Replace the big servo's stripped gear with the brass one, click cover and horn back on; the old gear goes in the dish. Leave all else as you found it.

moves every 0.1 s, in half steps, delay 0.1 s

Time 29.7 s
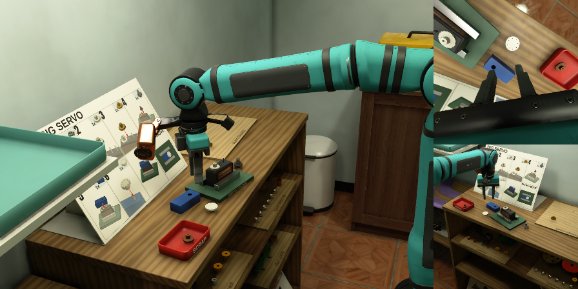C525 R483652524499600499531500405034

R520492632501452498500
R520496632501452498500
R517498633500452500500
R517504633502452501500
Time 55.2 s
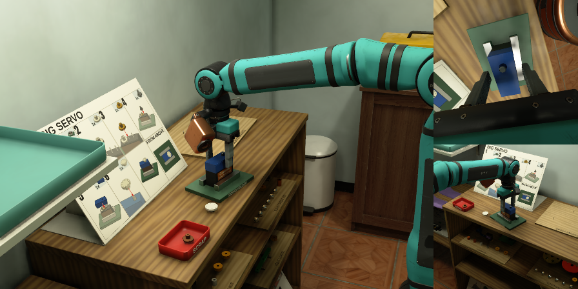C525 R497657550500600500579500438056

R501466498
R497450479
R492448445
R486466406
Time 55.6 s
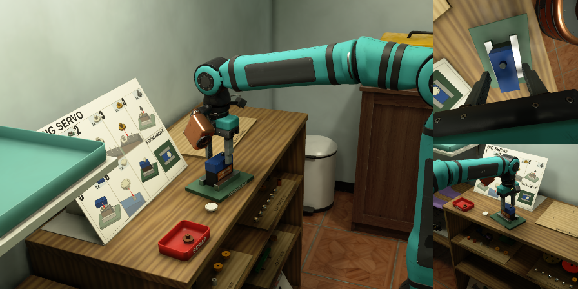C525 R497653550500600500579500438056

R481490379
R478522371
R479554374
R482576395
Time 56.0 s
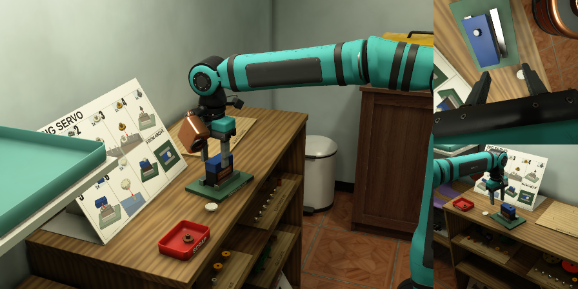C525 R494650533500600500579500438056

R489588423
R493576454
R497550479499500502500
hold
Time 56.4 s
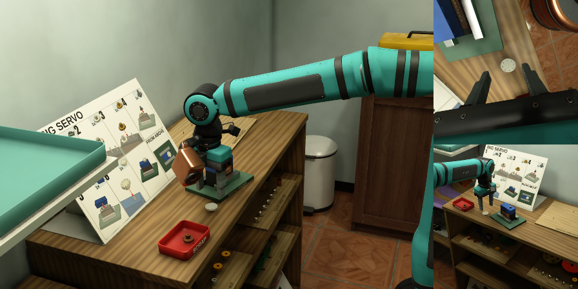C525 R491663519501600500579500438056

hold
hold
hold
hold
R503516499
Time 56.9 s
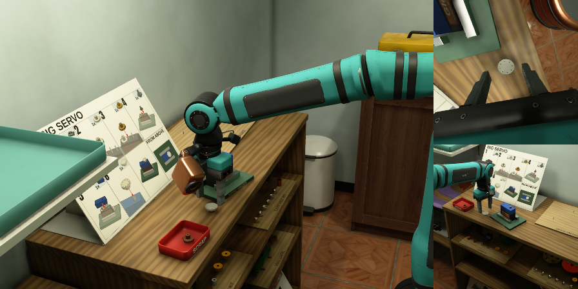C525 R491666518500600500579500438056

R503532499
R503540499
R503534499
R503522499
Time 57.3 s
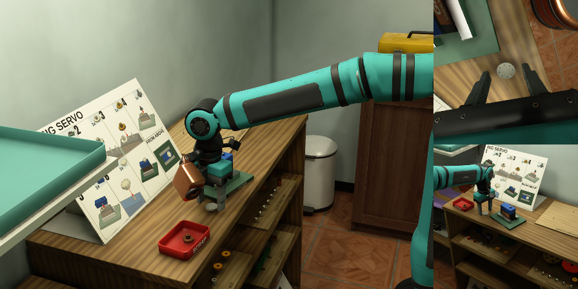C525 R491670518500600500579500438056

hold
hold
hold
hold
R503498499500500500460
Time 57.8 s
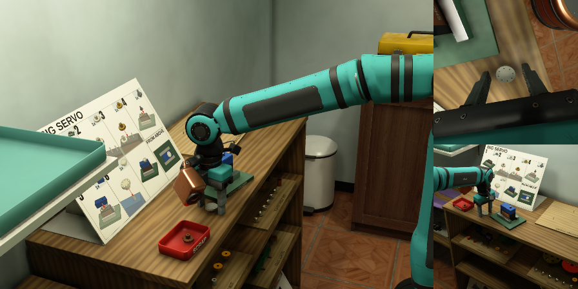C525 R491673518500600500579500438056

R503498499500500500460
R503498499500500500460
R500498500500500500469
hold
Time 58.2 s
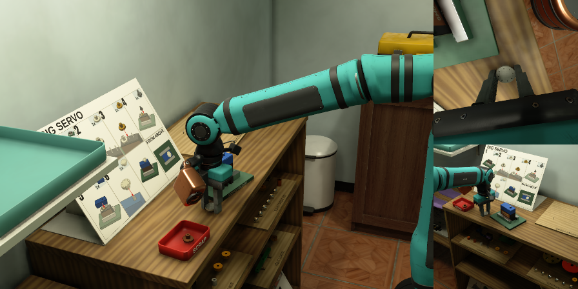C525 R491673518500600500579500438030

hold
R503494499
R503486499
R503476499
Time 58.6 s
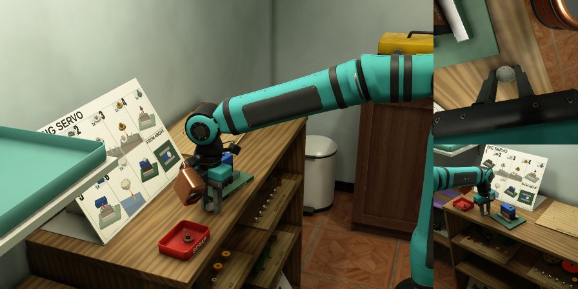C525 R491673518500600500579500438030

R503462499
R500462500
R500472500
hold
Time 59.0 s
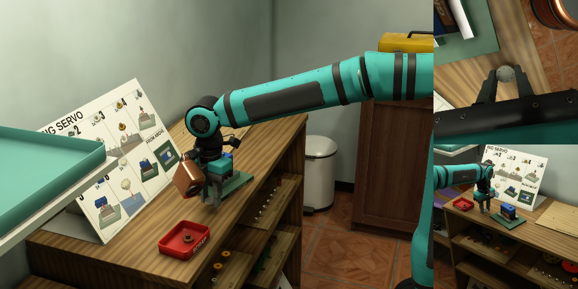C525 R491668518500600500579500438030

R503494499
hold
hold
hold
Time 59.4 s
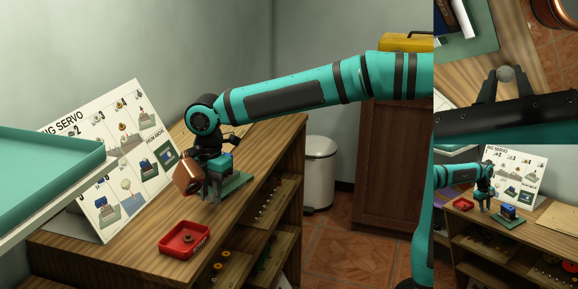C525 R491667518500600500579500438030

R515474514
R532446531
R545420553
R549408568
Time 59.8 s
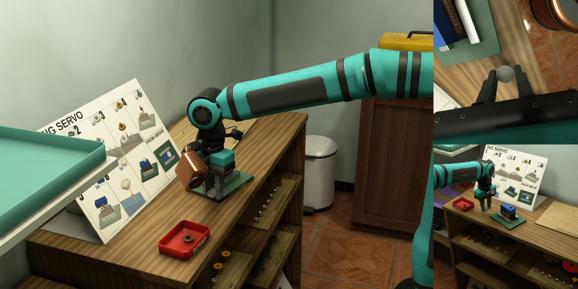C525 R494662521500600500579500438030

R545412586
R536418600
R524440614
R510462621
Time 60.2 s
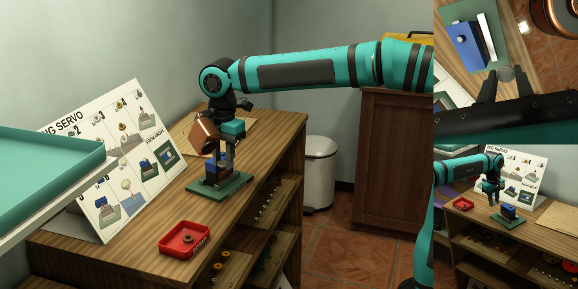C525 R500650532499600499579500439030

R497492610
R490512589
R491518554
hold
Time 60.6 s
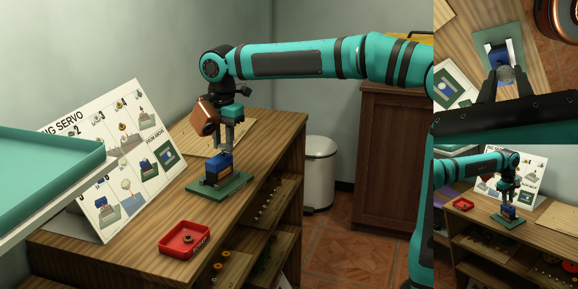C525 R500647552500600499579500438030

hold
hold
hold
R501504498
R501508498
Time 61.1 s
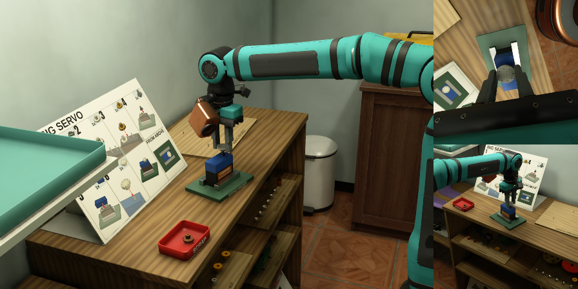C525 R500648554500600500579500438030

R501512498
R501514498
R501516498
R503518499
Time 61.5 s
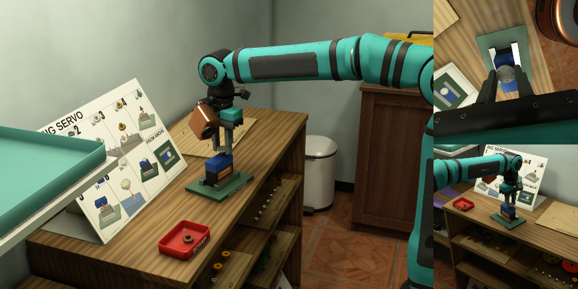C525 R500650554500600500579500438030

R503514499
hold
hold
R501500498
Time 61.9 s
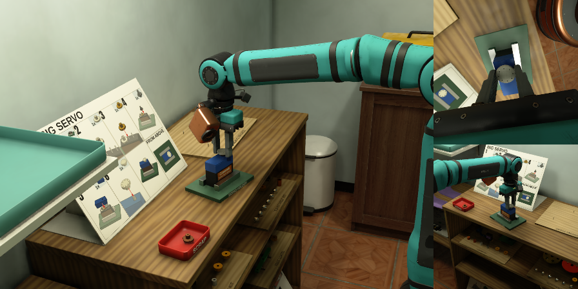C525 R500651554500600500579500438030

R501496498
R501494498
hold
hold
hold
